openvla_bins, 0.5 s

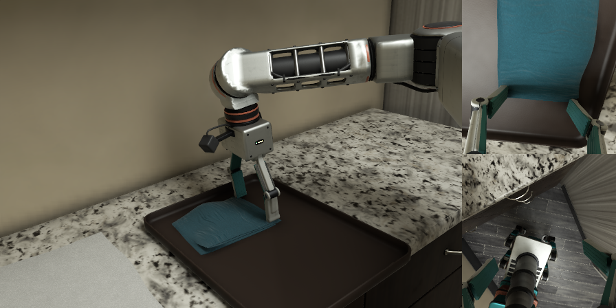R 611 -95 698, 5 92 39, 92 -20 34, 144. L 48 98 888, 15 90 42, -49 -30 82, 110. Camera 1376, -5 -92 -39

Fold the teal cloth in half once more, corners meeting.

128 128 128 128 128 128 255 126 125 124 139 112 130 182
